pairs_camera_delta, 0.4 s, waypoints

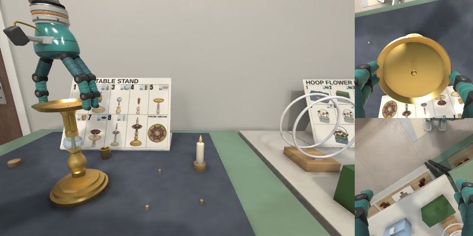R 422 -21 14, 0 96 27, -85 -14 50, 126, tips 0 -75 146, 12 74 147, -12 74 147. L -243 -39 366, 0 96 27, -97 -6 24, 110, tips 0 65 146, 12 -62 148, -12 -62 148. Base. Camera 296, 0 -96 -26

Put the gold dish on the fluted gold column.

R: position x=+0 y=+0 z=+0 middle middle_x=+0 middle_y=+0 middle_z=+0 | L: position x=+0 y=+6 z=+1 grip=-15 thumb thumb_x=+0 thumb_y=-20 thumb_z=+2 index index_x=+0 index_y=+13 index_z=+1 middle middle_x=+0 middle_y=+16 middle_z=+2 | base forward=+0 left=+0 turn_left=+0.0
